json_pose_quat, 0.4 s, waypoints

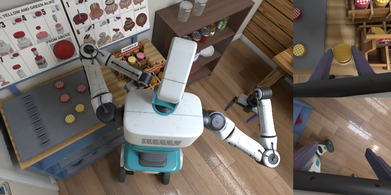R 190 -484 1007, 0 0 -100, -50 -86 0, 128. L 350 168 987, 36 33 -87, 67 -74 0, 50. Base. Camera -311 116 2054, 48 -5 -88, 4 -100 8
{"right": {"position": [0.190, -0.484, 1.007], "rotation": [0.001, -0.965, 0.261, 0.000], "gripper": 0.128}, "left": {"position": [0.350, 0.168, 0.987], "rotation": [0.094, -0.902, -0.347, -0.238], "gripper": 0.050}, "base": [0.000, 0.000, 0.000]}

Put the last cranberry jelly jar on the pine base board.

{"left": {"position": [0.341, 0.102, 1.002], "rotation": [0.098, -0.894, -0.365, -0.241], "gripper": 0.041}}
